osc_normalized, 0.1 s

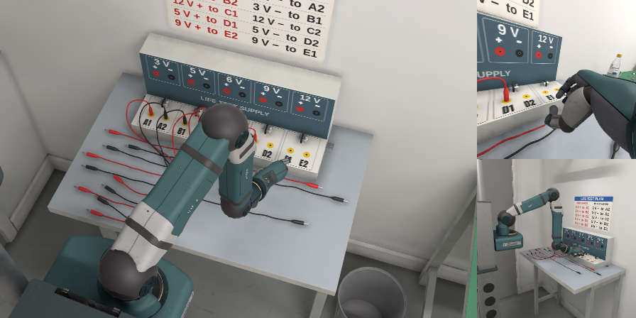R 589 -134 76, 62 20 -76, 61 -73 31, 10, tips 18 29 106, 18 65 108, 6 43 74. Base. Camera -316 -374 1517, 52 20 -83, 36 -93 0

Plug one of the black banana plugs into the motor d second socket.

[-0.040, -0.040, -0.005, -0.079, 0.064, 0.030, 0.79, 0.000, 0.000, 0.000, 0.000, 0.000, 0.000, 0.000, 0.000, 0.000, 0.000, 0.000, 0.000]
